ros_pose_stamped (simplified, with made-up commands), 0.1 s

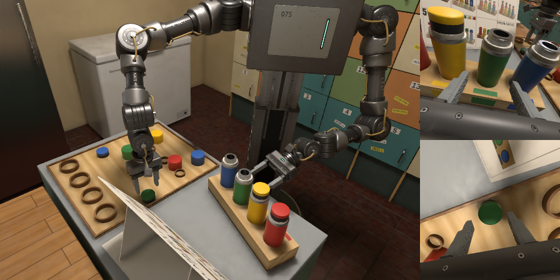R 475 -492 832, -1 0 -100, 66 -75 -1, 61. L 442 -102 880, 51 -77 -37, -83 -55 0, 75. Base. Camera 1185 -211 1550, -82 -7 -57, -11 99 3
right_pose: {position: {x: 0.4750, y: -0.4916, z: 0.8318}, orientation: {x: -0.935, y: -0.354, z: 0.002, w: 0.003}}
right_gripper: {position: 0.0607}
left_pose: {position: {x: 0.4416, y: -0.1020, z: 0.8798}, orientation: {x: 0.730, y: -0.392, z: 0.494, w: 0.265}}
left_gripper: {position: 0.0747}
base: {forward: 0.0000, left: 0.0000, turn_left: 0.000}

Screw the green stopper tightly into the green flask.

right_pose: {position: {x: 0.4749, y: -0.4915, z: 0.8294}, orientation: {x: -0.936, y: -0.353, z: 0.002, w: 0.003}}
left_pose: {position: {x: 0.4434, y: -0.1053, z: 0.8782}, orientation: {x: 0.729, y: -0.393, z: 0.494, w: 0.266}}
left_gripper: {position: 0.0753}
base: {forward: -0.0001, left: -0.0001, turn_left: 0.000}
